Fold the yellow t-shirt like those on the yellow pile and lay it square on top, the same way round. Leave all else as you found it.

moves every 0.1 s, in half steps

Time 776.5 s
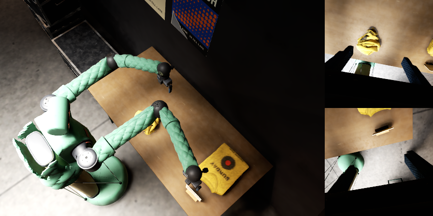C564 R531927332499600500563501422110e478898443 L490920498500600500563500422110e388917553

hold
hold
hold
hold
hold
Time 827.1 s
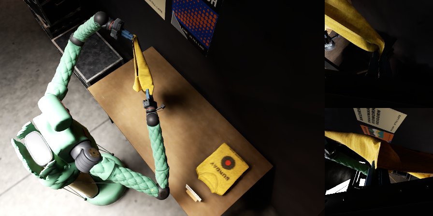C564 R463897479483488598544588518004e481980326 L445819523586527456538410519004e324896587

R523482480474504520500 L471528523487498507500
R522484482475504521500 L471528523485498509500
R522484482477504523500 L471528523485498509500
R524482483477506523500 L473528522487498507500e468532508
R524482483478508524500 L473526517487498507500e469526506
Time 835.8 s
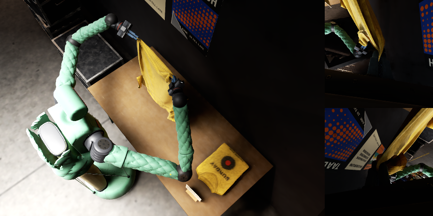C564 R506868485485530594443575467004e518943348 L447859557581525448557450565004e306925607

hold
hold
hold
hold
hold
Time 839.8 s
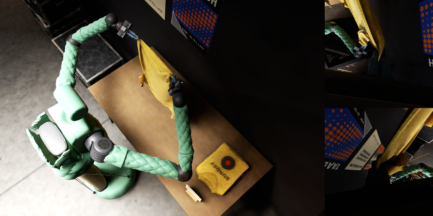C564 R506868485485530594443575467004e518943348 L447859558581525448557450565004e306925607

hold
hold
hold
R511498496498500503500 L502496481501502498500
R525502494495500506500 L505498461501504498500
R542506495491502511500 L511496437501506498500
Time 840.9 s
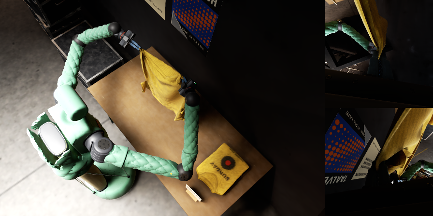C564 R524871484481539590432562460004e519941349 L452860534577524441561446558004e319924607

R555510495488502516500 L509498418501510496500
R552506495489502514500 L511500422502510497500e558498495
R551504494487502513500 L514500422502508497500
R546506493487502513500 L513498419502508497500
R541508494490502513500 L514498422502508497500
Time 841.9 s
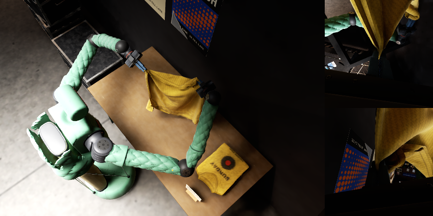C564 R548877481472551582419534451004e521935354 L462861491568523431566441546004e350919602

R523506493490502503500 L520500424498508503500e571496478
R519508495490502503500 L518500422498508503500e571494475
R515508494490500503500 L518500422497508500500e570498474
R513506493490500503500 L518502425497508500500
R511506493490500503500 L519500428498508503500
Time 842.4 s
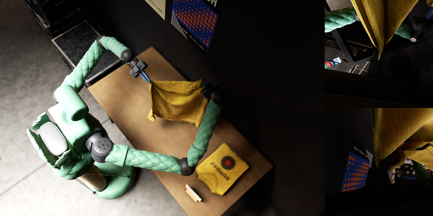C564 R554880479471556578418528449004e522932356 L468862473563522426570443543004e368915596

R509508495492500501500 L519498428498510503500
R511508493492502501500 L520498427499508502500
R509506492490502503500 L521502425497508500500
R506506492492500504500 L521502425497508500500
R505508494492500504500 L523504423498508503500e566504458
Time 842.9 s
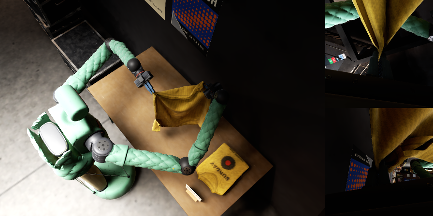C564 R558883477470562573417521448004e522930356 L475863451556522420575446537004e386913587

R505508494490500503500 L524504422498508503500e567500454
R506508492490500503500 L523502423499508502500
R506508492492502501500 L521502425497508500500
R506506492492502501500 L521500425497508500500
R506506492492500504500 L522502428498508503500
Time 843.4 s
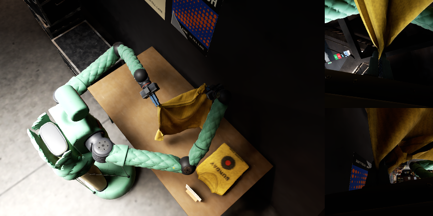C564 R561887475469567568417515447004e523929357 L483865431549521416579448533004e403911574

R508508493492500504500 L519500431498506503500
R505506494493500502500 L516498441499506502500
R502502497494500501500 L511496457
L503496480498502499500
R494496501
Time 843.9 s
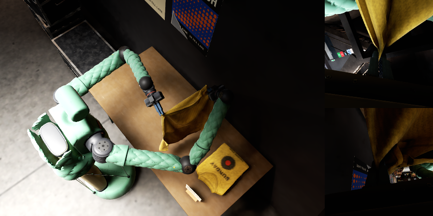C564 R564889474467569564416510446004e523928358 L488865417545521413581449530004e413910565

hold
hold
hold
hold
R496496502
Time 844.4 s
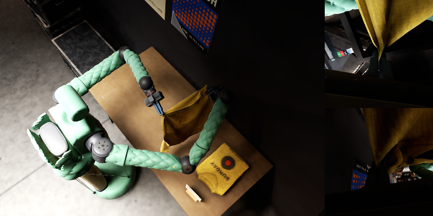C564 R564889474467570564416511446004e523928358 L488865417545521413581449530004e413911564

R495496503
hold
hold
hold
R494496501
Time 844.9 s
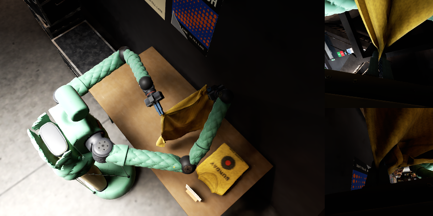C564 R563889474467570564416511446004e523928358 L488865418545521413581449530004e413911565

hold
hold
hold
hold
hold
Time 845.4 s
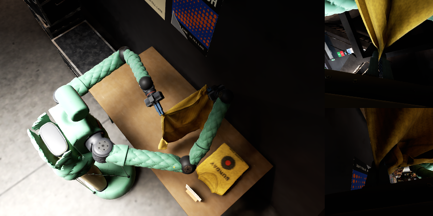C564 R563889474467569564416511446004e523928358 L488865417545521413581449530004e413911565

hold
hold
hold
hold
hold
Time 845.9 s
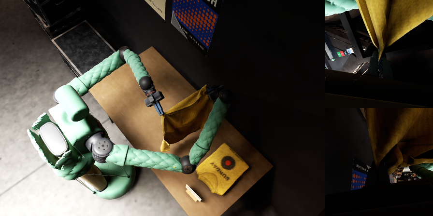C564 R563889474467569564416511446004e523928358 L488865418545521413581449530004e413911565

hold
hold
hold
hold
hold
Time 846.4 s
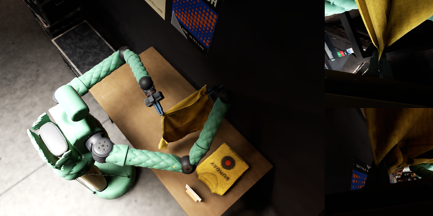C564 R563889474467569564416511446004e523928358 L488865417545521413581449530004e413911565

hold
hold
hold
hold
hold
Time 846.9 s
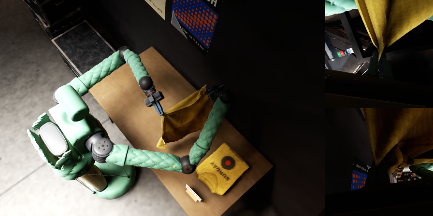C564 R563889474467569564416511446004e523928358 L488865417545521413581449530004e413911565

hold
hold
hold
hold
hold
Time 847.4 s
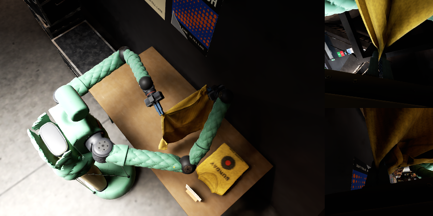C564 R563889474467569564416511446004e523928358 L488865417545521413581449530004e413911565

hold
hold
hold
hold
hold
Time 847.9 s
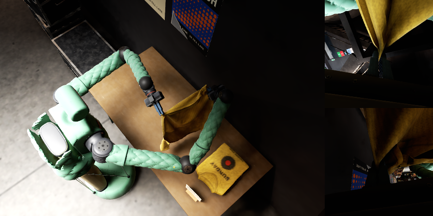C564 R563889474467569564416511446004e523928358 L488865417545521413581449530004e413911565

hold
hold
hold
hold
hold
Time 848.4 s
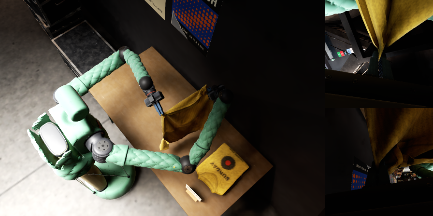C564 R563889474467569564416511446004e523928358 L488865417545521413581449530004e413911565

hold
hold
hold
hold
hold
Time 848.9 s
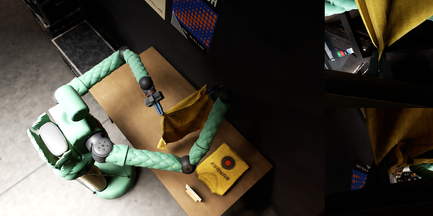C564 R563889474467569564416511446004e523928358 L488865417545521413581449530004e413911565

hold
hold
hold
hold
hold
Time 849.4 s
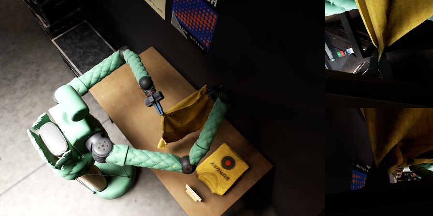C564 R563889474467569564416511446004e523928358 L488865417545521413581449530004e413911565

hold
hold
hold
hold
hold
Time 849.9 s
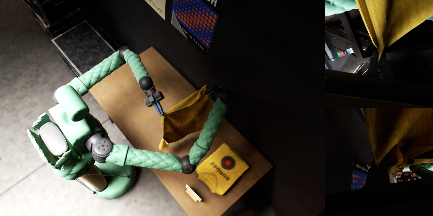C564 R563889474467569564416511446004e523928358 L488865417545521413581449530004e413911565

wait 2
E500504
E500524
E500554
E500583
E500594
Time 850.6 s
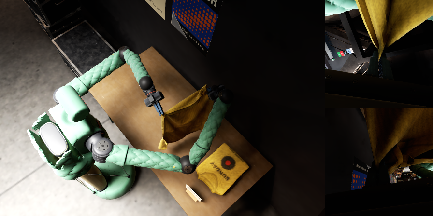C564 R563889474467569564416511446004e523928358 L488865417545521413581449530004e413911565

E500583
E500553
hold
hold
hold
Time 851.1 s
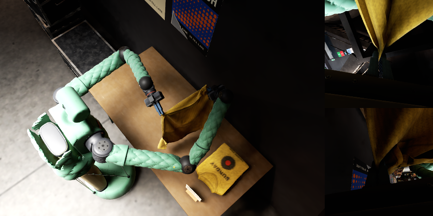C564 R563889474467569564416511446004e523928358 L488865417545521413581449530004e413911565

hold
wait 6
R496498502 L493500499
R495512506498500499500 L489514504500500503500e499516504
R493530512497500498500e499510507 L484534508502500504500
R489552520495500496500e498518506 L476558514503502505500
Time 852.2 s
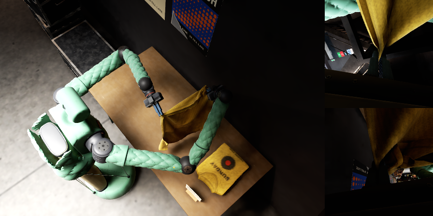C564 R563893476468570563417511446004e523929358 L487869418545522413582450530004e411912566

R484566526494500495500 L467576519505502507500
R480576535494500495500 L459582529505502507500
R475568541495500496500 L457576538505500507500
R467564545495500496500 L456570542507498508500
R460562547492500497500 L454568545508496509500
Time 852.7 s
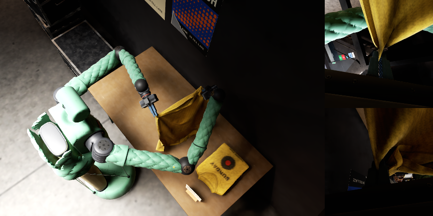C564 R557913486471575559417511445004e522937358 L477891428544529415585455528004e401923575

R459560549494500498500 L451566548509494507500
R460558547494498498500 L450562550509494507500
R456560549494498498500 L451562553508494509500e432526543
R455558551 L452564551508494509500e430528544
R455556551497500498500 L451564553507494508500e426530538
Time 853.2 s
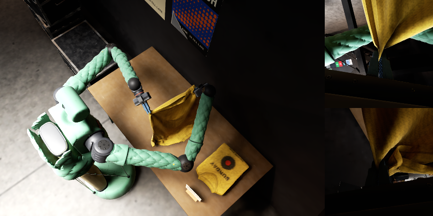C564 R546930499471578555418510444004e521944364 L465909441546538420586458530004e383929587

R455556551495498496500 L452560551507496508500
R455556551494498498500 L455560554508496506500
R456558552494500498500 L455564554509496507500
R457554550497500498500 L454560555507496508500
R456556549497498498500 L452558557507494508500
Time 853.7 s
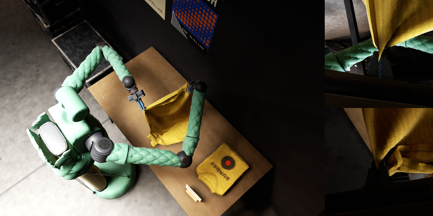C564 R535946513473581551419509442004e519951372 L453926456547546425587462531004e363935596

R456560549496498499500 L451560555507494508500e409520527
R457554550496500499500 L452560551507494508500e413516523
R459554549497500498500 L456560552504492511500e413518520
R459552549497500495500e493520548 L458560553503488515500
R457554550e490522551 L456562555502486517500
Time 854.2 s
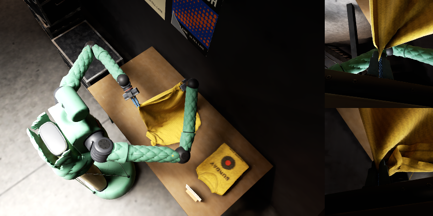C564 R526960525474583548419509442004e517957382 L443941469548553430588468536004e339939602

R456552552497500498500e488522554 L455562551502488517500
R456556549497500498500e486526553 L453562550502488514500
R456556549497500498500e485526554 L453562552502488514500
R458556546497500498500e485526552 L452562554502488514500
R464552543 L456558549502488514500
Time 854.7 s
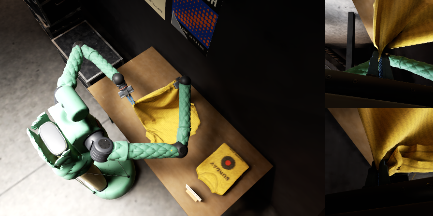C564 R514977540475586546420508441004e514963393 L430960485548560437586480547004e314942604

R477532525 L472536529503492510500
hold
L501498493500500503500
hold
R500496497498500499500
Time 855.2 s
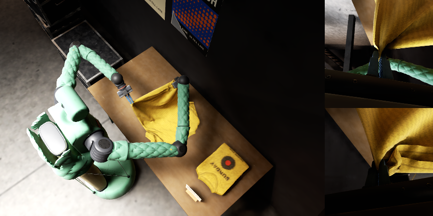C564 R512980542475585546420508441004e513965395 L428963487548562438586483549004e308942604

L498498499
hold
hold
hold
R502498494
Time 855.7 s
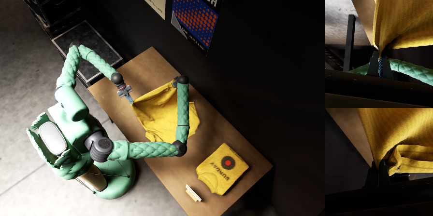C564 R512980542476586545420509441004e513965396 L428963488548562438586483549004e307942604

R503498492 L502498494
hold
hold
hold
hold
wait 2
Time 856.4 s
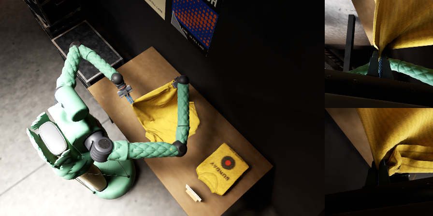C564 R512980542476586545420508441004e513965395 L428963488548562438586483549004e308942604

R484520518 L482524519501494506500
R467544538498500499500 L464550543501490511500
R456556549497500498500 L452562554502488514500
R457550550498502496500 L452564554502486514500
R459552549498502496500 L456564552502486517500
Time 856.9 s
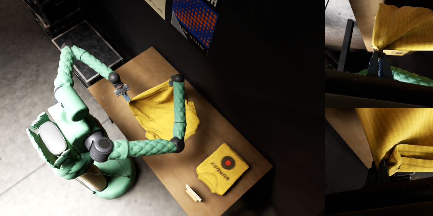C564 R503992553478587543419509441004e509970404 L419977500547567443582491557004e291942602

R461554549497500498500e476518560 L459564552502486517500e437488489
R464554545497500498500e476514560 L460560550502488517500e442486490
R464554545498500496500 L459560549502488517500e447486489
R460554545498500496500 L455562551502488517500
R456550542497500498500 L452560554502488514500
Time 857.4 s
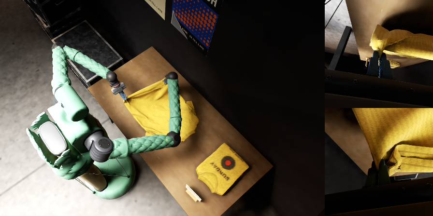C564 R494999564479589541420509441004e503974416 L409992513543574448576501565004e274938599

R455548544497500498500 L449558554502490514500
R458548543498500496500 L451558553500490516500
R462548544498500496500 L453558552502490517500
R464546545498500496500e466508562 L456558552502490517500
R461544546497500498500e463504565 L456558552502488517500
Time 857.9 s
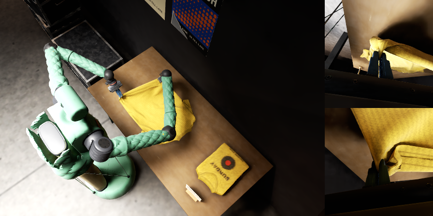C564 R483999577481591538420509440004e495979429 L396999528538579452569510572004e260934594

R460542547495502496500e459506567 L455558554499488517500
R458540546497502495500e457506568 L455556554501488518500
R458538546497500495500e455504566 L455556554501488518500
R460536547e452502570 L455554554501488518500
R459536552497500498500e447500576 L454556555501488518500
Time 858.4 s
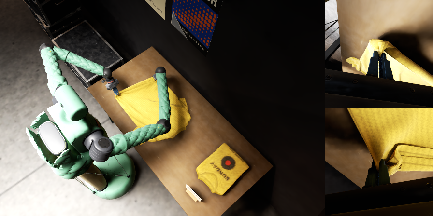C564 R471999592484592535421509440004e486980444 L383999544529585456557522579004e253931591

R458534553497500495500e443496578 L451554558502490517500
R456532552497500495500e439494577 L447550560502494514500
R453530552497500495500e435492579 L447544560501496511500
R452526554497502495500e430488582 L448542559501494511500
R461518546 L457532550503496510500
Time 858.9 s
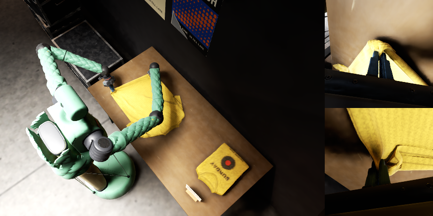C564 R459999607488594531421509440004e472979461 L370999560522588458550527582004e248929589

R474510533497500498500 L469520536502496507500
R488504516 L482508516502498504500
hold
hold
hold
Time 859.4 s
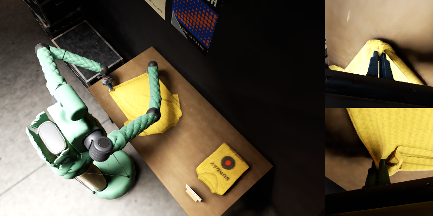C564 R457999610488595530421509440004e467978467 L367999564520589459548527583004e247928588

L500498497
hold
hold
hold
R500496497501500498531 L498498496500500500530
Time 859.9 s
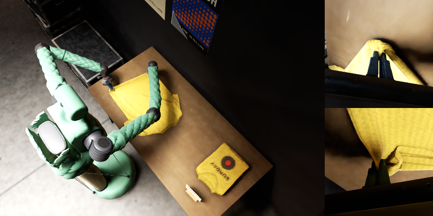C564 R457999610488595529421509440004e467978467 L367999564520589459548528583004e247928588

hold
hold
hold
L501496498
hold
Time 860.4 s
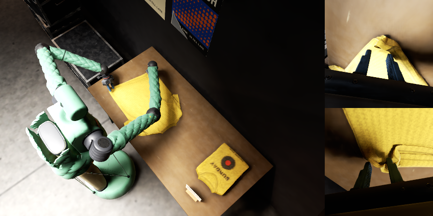C564 R457999610489595530421510440035e467978467 L367999564520589459548528583034e247928588

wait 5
L498496499
hold
R500494497
hold
hold
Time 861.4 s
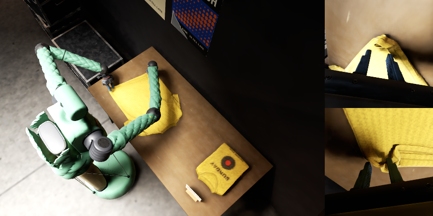C564 R457999610489595530421510440035e467978467 L367999564520589459548528583034e247928588

R500494497 L500494497
R501478496 L496480502
R501456493 L491462508
R502428491 L484438518
R504412488e518466509 L484422523
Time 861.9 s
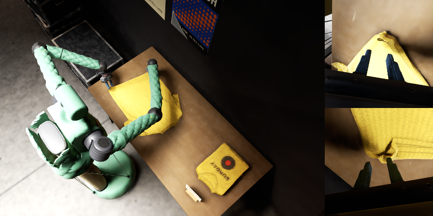C564 R457999609489595530421510440035e470976466 L365999568520589459548527583034e243924587

R520414475497500500500e527462501 L506422528504502501500
R535426459494500501500e532470492 L534430532509506502500
R546442445491500498500e535474485 L555442534513510503500
R550452440487498497500 L571452533518512504500
R553458437487498497500 L578456531519512502500
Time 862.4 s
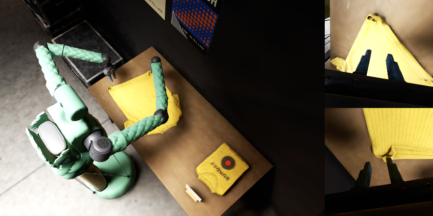C564 R468999598491597523421507439035e482968459 L377999576516593467554520582034e246923589

R553460437487498497500 L576458530519512502500
R555458434487500497500e532474479 L576456530519512502500e575524534
R555458434487500497500e532470479 L577458528519512502500
R555462434487498497500e528474481 L578462527520512501500
R554466435487498497500e525478481 L580466528519512502500
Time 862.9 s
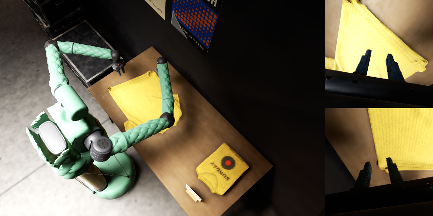C564 R481999583493599513422503438035e493962449 L395999584512597480562508578034e264929597

R553470437490498497500e525480479 L583470528516512502500
R553476440491500498500e521486476 L581476523513510503500
R552478441492500497500e521486476 L585482522512510504500
R550480443e521488473 L585490519509510505500
R549484445497500498500e520490472 L586494517509510505500
